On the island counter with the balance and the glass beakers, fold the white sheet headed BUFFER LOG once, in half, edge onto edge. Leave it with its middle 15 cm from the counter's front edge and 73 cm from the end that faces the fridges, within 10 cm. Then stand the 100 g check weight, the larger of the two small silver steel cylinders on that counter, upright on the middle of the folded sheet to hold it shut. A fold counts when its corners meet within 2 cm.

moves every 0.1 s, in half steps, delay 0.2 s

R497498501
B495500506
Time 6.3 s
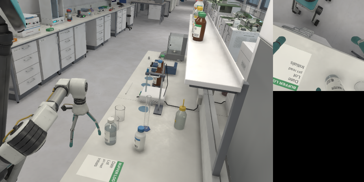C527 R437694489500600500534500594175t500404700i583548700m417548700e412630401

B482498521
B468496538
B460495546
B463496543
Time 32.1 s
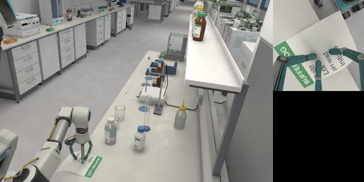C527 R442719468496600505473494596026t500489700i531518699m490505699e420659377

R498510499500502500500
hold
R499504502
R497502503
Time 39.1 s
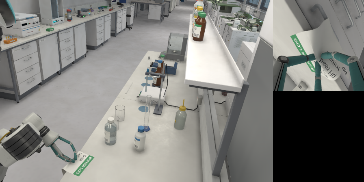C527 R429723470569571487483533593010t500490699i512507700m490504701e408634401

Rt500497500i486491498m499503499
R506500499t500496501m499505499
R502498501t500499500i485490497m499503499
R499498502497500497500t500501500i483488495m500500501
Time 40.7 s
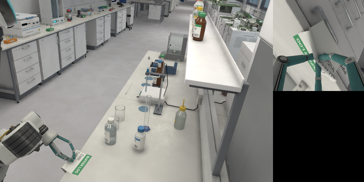C527 R427721470569571485484535592006t500489700i506503699m490505700e407633403

hold
Rm501500500
hold
hold
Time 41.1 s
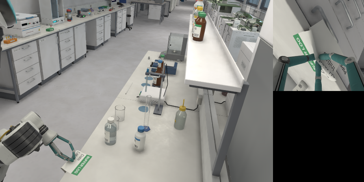C527 R427721470569571485484535592004t500491700i506504700m492504700e407633403

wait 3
R495492503
R489480504
R486456504
R488430505
R493406505499500502500
R503390503499500504500
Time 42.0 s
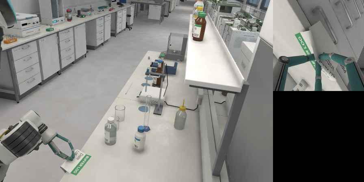C527 R426720470569571485484535592004t500491700i506504700m492504700e406632402

R527388496501500506500
R552392491501500506500
R577414483501500506500
R592436480501500506500e509516445
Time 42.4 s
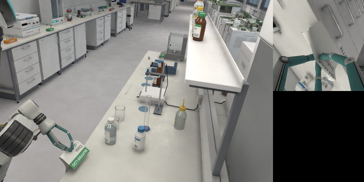C527 R426703470568572485483535592004t500491700i506504700m492504700e402628396

R607464477e518526450
R619482476e524534455
R619496476e527538465
R614502478e526538469
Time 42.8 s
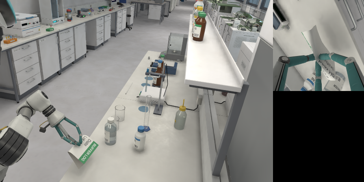C527 R438691468565575486482534592004t500491700i506504700m492504700e403629387

R608504480
R603506479
R602506481
R596506481
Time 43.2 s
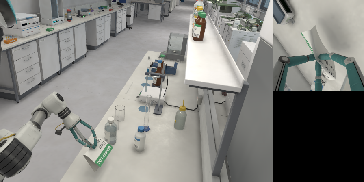C527 R460691463565575486482533593004t500491700i506504700m492504700e407635382

R568504487
R536502494
hold
hold
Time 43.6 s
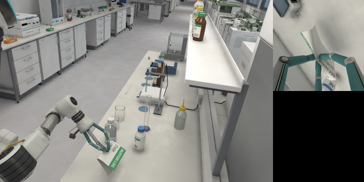C527 R476692459565575486482533592004t500491700i506504700m492504700e410641380

hold
hold
hold
R479530506e504506498
R459564512e510514498
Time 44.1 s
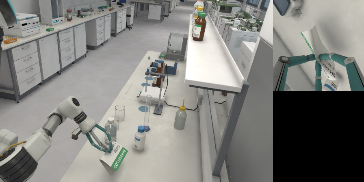C527 R478692459565574486482534592004t500491700i506504700m492504700e411641380

R435588516e513518500
R424592520
R425580518502500507500
R432566516503500515500
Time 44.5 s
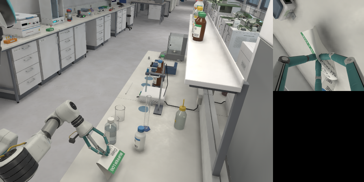C527 R474698460565574486482534592004t500491700i506504700m492504700e412642380

R439558514505500525500
R447552513506500531500
R465540510507500535500
R485524506508500540500
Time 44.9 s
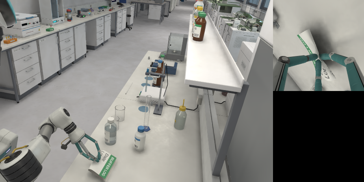C527 R461713463561578487480531593004t500491700i507504700m492504700e414646381

R502510501510500545500
R507504501511500546500
R510502500510500545500e515534489
R510502500510500545500e514530496
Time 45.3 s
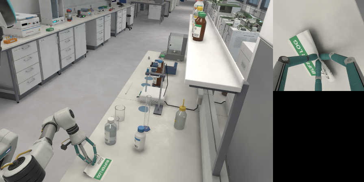C527 R456719464542590491474522594004t500491700i507504700m492504700e417651379

R510500501508500540500
R508502499508500538500
R508502499506500536500
R507504501507500535500
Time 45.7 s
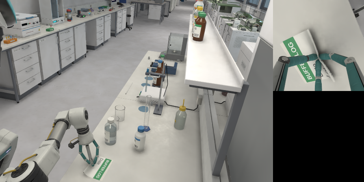C527 R456720464521598496471510595004t500491700i507504700m492504700e419656379

R504502501
R502500501503500513500
R499500502i498499499
hold
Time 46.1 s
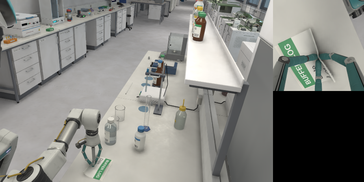C527 R456721464498600500470499595004t500491700i507504700m492504700e421660380

hold
Ri512507499
Ri513508500
Ri515509501
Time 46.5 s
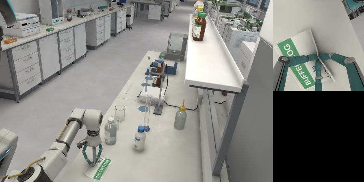C527 R456721464496600501469498595004t500491700i507504700m492504700e422661380

Ri517510501
Ri517510500
Ri516509499
Ri513507499
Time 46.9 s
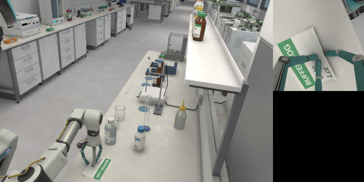C527 R456721464496600501470498595018t500491700i525515701m492504700e422661380

hold
hold
hold
hold
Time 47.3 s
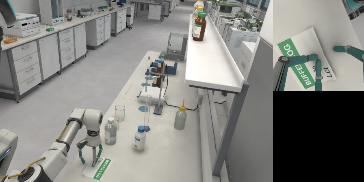C527 R456721464496600501470498595032t500491700i543525700m492504700e422661380

R497468503t500482500i477487500m485509500
R496436502t500473499i481489500m477513499
R491398495500500497500t500480499m483510499e482454509
R479380485t500496500m495503500e471436497
R457386464t500504500e450420469
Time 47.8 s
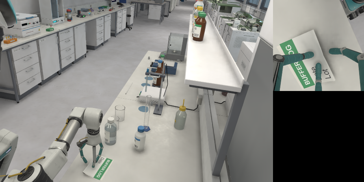C527 R456719464496600501470498595037t500480700i532518700m484509700e421659381

R435404441m502499500e445426444
R415426424e441444417
R405442414e443464406
R402452411498500499500
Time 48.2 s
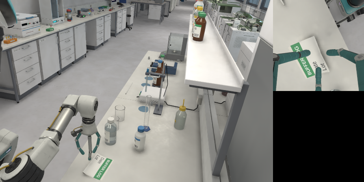C527 R451699459498600501470499595046t500471699i525514700m474515699e414647377

R401454410
R401454410
R401454410e431490408
R401454410e425490412
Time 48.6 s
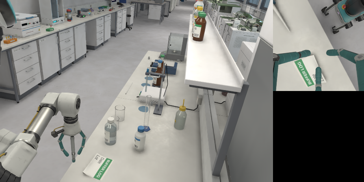C527 R435691444499600501469499595046t500471699i525514700m474515699e404641361

R400454411e420492415
R404456415498500499500
R412460421
R426466433
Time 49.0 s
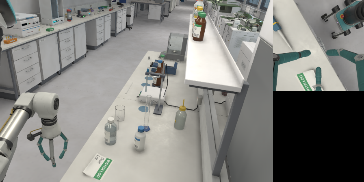C527 R419683428499600501470499595046t500471699i525514700m474515699e391639346

R440472450
R462482471
hold
hold
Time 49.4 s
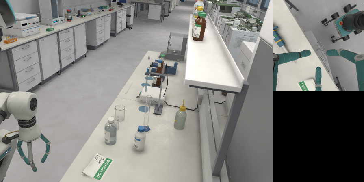C527 R406677416501600501470500595046t500471699i525514700m474515699e380639336

hold
hold
E494491
E478468
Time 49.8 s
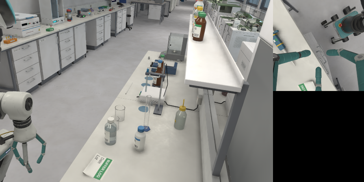C527 R404676414500600500470500595046t500471699i525514700m474515699e379639335

E458437
E442414
E439409
E452429
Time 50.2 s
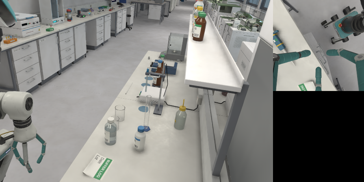C527 R404676414500600500470500595046t500471699i525514700m474515699e379639335

hold
hold
hold
hold
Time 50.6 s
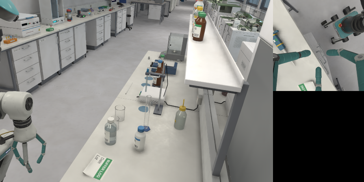C527 R404676414500600500470500595046t500471699i525514700m474515699e379639335

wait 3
B500501500
B500505500
B500510500
B500516500
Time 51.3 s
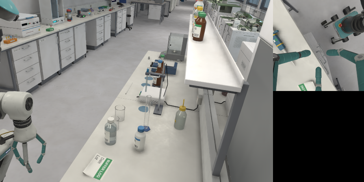C527 R404676414500600500470500595046t500471699i525514700m474515699e379639335

B500521500
B501526500
B501531500
B501536500
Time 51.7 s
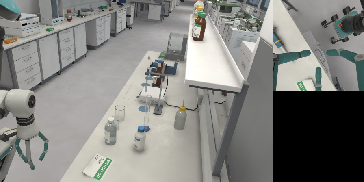C527 R405677419500600500470500595046t500471699i525514700m474515699e380639341

B500540500
B500545500
B501549500
B501553500
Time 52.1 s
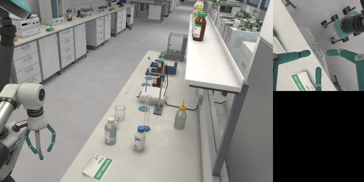C527 R408677432500600500470500595046t500471699i525514700m474515699e384639356

B501557500
B501561500
B501564500
B501567500
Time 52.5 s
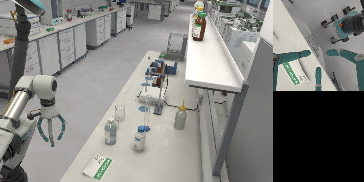C527 R412677452500600500470500595046t500471699i525514700m474515699e389639377

B501569500
B501571500
B501573501
B501575501
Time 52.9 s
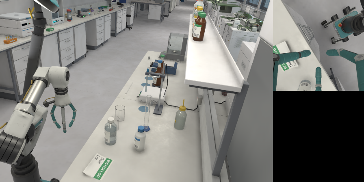C527 R419676483500600500470500595046t500471699i525514700m474515699e395639404

B501577500
B501577500
B501577500
B501577500
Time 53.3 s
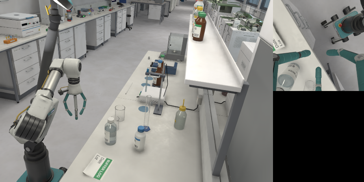C527 R426677513500600500469500595046t500471699i525514700m474515699e402639435

B501577500
B501577500
B501576500
B501574500
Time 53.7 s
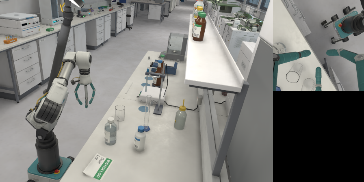C527 R433676545500600500469500595046t500471699i525514700m474515699e409639466

B501572501
B501570501
B501567500
B501564500
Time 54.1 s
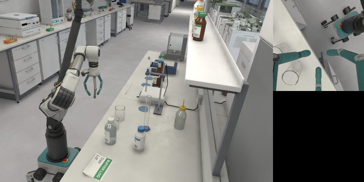C527 R440676572500600500469500595046t500471699i525514700m474515699e416639497

B501561500
B501558500
B501555500
B501551500
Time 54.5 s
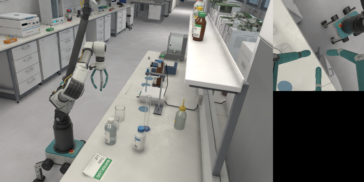C527 R446676599500600500469500595046t500471699i525514700m474515699e422639523

B500546500
B500541500
B500537500
B501532500
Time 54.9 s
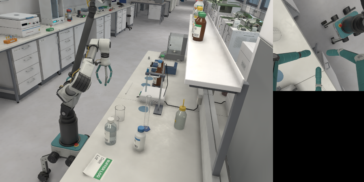C527 R451676624500600500469500595046t500471699i525514700m474515699e426640544

B501527500
B500522500
B500517500
B500512500
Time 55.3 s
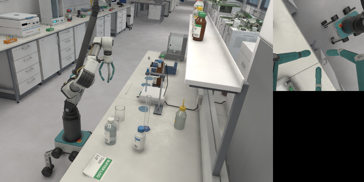C527 R454676636500600500469500595046t500471699i525514700m474515699e429640557

hold
B500503500
B500504500
B500509500
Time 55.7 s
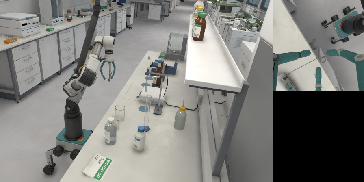C527 R456677643500600500469500595046t500471699i525514700m474515699e430640563

B500515500
B501522500
B501527500
B501531500
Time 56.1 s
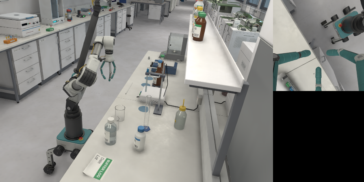C527 R456677643500600501469499595046t500471699i525514700m474515699e431639566

B500535499
B500539499
B500544500
B501548500
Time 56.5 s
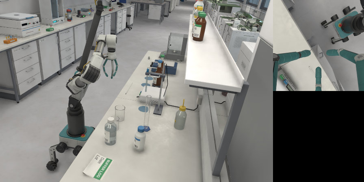C527 R459677658500600500469500595046t500471699i525514700m474515699e435639580

B501552499
B501556499
B501560500
B501564500
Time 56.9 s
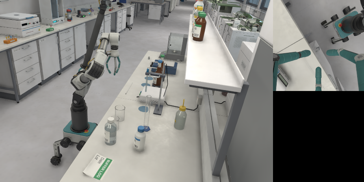C527 R463677677500600500469500595046t500471699i525514700m474515699e439639599

B501566499
B501569499
B501571499
B501573500
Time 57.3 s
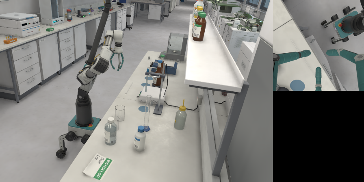C527 R468677699500600500470500595046t500471699i525514700m474515699e445639624

B501574500
B501576499
B502577499
B502578499
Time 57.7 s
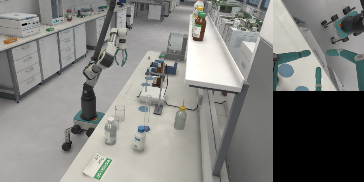C527 R476676732500600500470500595046t500471699i525514700m474515699e451639654

B501578499
B501577499
B501577500
B501576500
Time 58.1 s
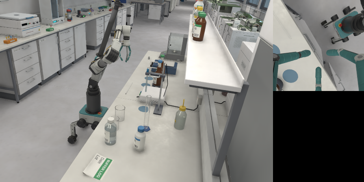C527 R483677764500600500470500595046t500471699i525514700m474515699e458639685

B501575499
B501573499
B501571499
B501569500
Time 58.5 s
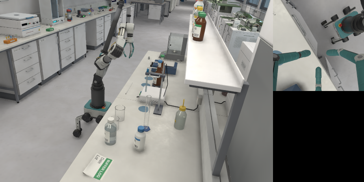C527 R490676795500600500470500595046t500471699i525514700m474515699e465639716

B501567500
B501564500
B501560499
B501557499
